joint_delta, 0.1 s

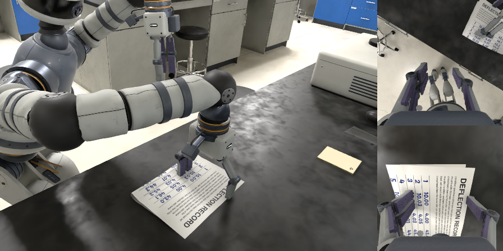R joints 143 48 68 82 -72 -91 -21, 489 -303 6, 0 0 -100, 79 -61 0, 110. L joints 153 1 95 74 121 99 -116, 375 -64 169, 11 -8 -99, -24 -97 5, 56. Torso joints 356. Camera 424 -810 471, 3 85 -53, 100 0 6

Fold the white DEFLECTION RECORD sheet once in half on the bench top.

R476503532506482492357499 L469480503493435434397484 T501
